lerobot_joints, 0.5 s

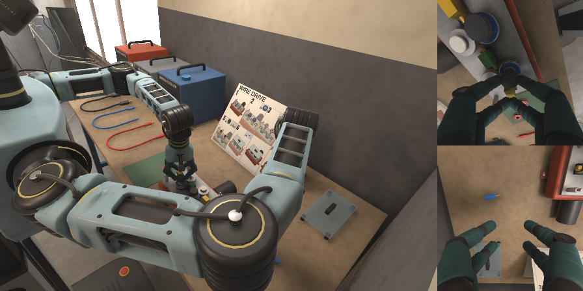R joints 106 64 -102 91 -83 92 114, 499 -364 1001, 0 1 -100, -3 100 1, 40, tips 19 -28 131, 19 28 131, -19 28 131, -19 -28 131. L joints 92 -2 -93 91 -92 94 -116, 374 -80 943, 7 13 -99, -88 48 0, 18, tips 19 17 130, 19 -18 131, -19 -5 127, -19 5 127. Torso joints 685. Base. Camera 92 -562 1456, 55 60 -58, 76 -65 6
{"right_j1.pos": 106.4, "right_j2.pos": 64.3, "right_j3.pos": -102.4, "right_j4.pos": 90.9, "right_j5.pos": -82.7, "right_j6.pos": 92.2, "right_j7.pos": 114.1, "right_grip.pos": 36, "right_thumb_x.pos": 18.7, "right_thumb_y.pos": -28.2, "right_thumb_z.pos": 131.0, "right_index_x.pos": 18.6, "right_index_y.pos": 28.3, "right_index_z.pos": 131.3, "right_middle_x.pos": -18.6, "right_middle_y.pos": 28.2, "right_middle_z.pos": 131.0, "right_ring_x.pos": -18.6, "right_ring_y.pos": -28.3, "right_ring_z.pos": 131.5, "left_j1.pos": 91.6, "left_j2.pos": -1.9, "left_j3.pos": -93.3, "left_j4.pos": 91.1, "left_j5.pos": -92.1, "left_j6.pos": 93.9, "left_j7.pos": -115.7, "left_grip.pos": 16, "left_thumb_x.pos": 18.6, "left_thumb_y.pos": 16.5, "left_thumb_z.pos": 130.3, "left_index_x.pos": 18.6, "left_index_y.pos": -17.8, "left_index_z.pos": 130.8, "left_middle_x.pos": -18.6, "left_middle_y.pos": -5.2, "left_middle_z.pos": 126.9, "left_ring_x.pos": -18.6, "left_ring_y.pos": 4.9, "left_ring_z.pos": 126.8, "t1.pos": 685.0, "forward.pos": 0.0, "left.pos": 0.0, "turn_left.pos": 0.0}

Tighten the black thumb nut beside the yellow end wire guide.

{"right_j1.pos": 106.4, "right_j2.pos": 64.4, "right_j3.pos": -102.4, "right_j4.pos": 91.0, "right_j5.pos": -82.8, "right_j6.pos": 92.2, "right_j7.pos": 114.1, "right_grip.pos": 36, "right_thumb_x.pos": 18.7, "right_thumb_y.pos": -28.3, "right_thumb_z.pos": 131.3, "right_index_x.pos": 18.6, "right_index_y.pos": 28.6, "right_index_z.pos": 131.2, "right_middle_x.pos": -18.6, "right_middle_y.pos": 28.3, "right_middle_z.pos": 131.2, "right_ring_x.pos": -18.6, "right_ring_y.pos": -28.4, "right_ring_z.pos": 131.4, "left_j1.pos": 92.3, "left_j2.pos": -1.3, "left_j3.pos": -93.8, "left_j4.pos": 92.6, "left_j5.pos": -94.1, "left_j6.pos": 91.0, "left_j7.pos": -142.6, "left_grip.pos": 3, "left_thumb_x.pos": 18.6, "left_thumb_y.pos": -5.9, "left_thumb_z.pos": 119.6, "left_index_x.pos": 18.6, "left_index_y.pos": 17.2, "left_index_z.pos": 110.8, "left_middle_x.pos": -18.6, "left_middle_y.pos": 15.8, "left_middle_z.pos": 112.9, "left_ring_x.pos": -18.6, "left_ring_y.pos": -16.1, "left_ring_z.pos": 112.9, "t1.pos": 685.0, "forward.pos": -0.1, "left.pos": 0.1, "turn_left.pos": 0.0}
